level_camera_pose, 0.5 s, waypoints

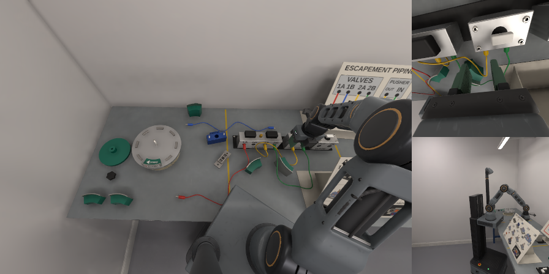R 400 614 325, 0 100 0, 100 0 -1, 40. Base. Head 35 60. Camera 734, 0 87 50, 100 0 0
R600653331500600500600500499040 B500500500 E500500

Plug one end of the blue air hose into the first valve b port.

R560648345499600500586501551040
